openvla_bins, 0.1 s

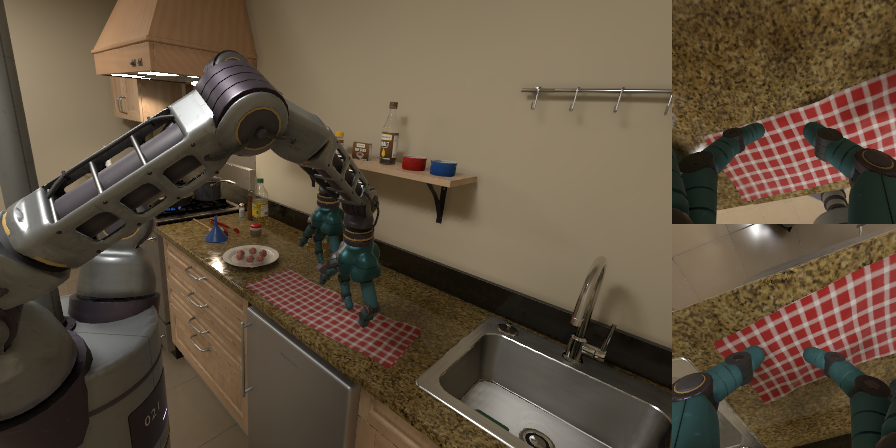R 60 256 1047, 0 91 41, -44 -37 81, 56, tips 0 -44 232, 37 164 206, 0 41 234, -37 164 207. L -40 147 1355, -5 93 37, 45 35 -82, 56, tips 0 43 232, 37 -164 207, 0 -41 235, -37 -161 209. Camera 669, 7 -95 -31

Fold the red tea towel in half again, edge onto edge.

113 126 136 127 118 125 71 128 128 128 128 128 128 128 128 128 128 128 128 134 132 121 128 117 125 71 128 128 128 128 128 128 128 128 128 128 128 128
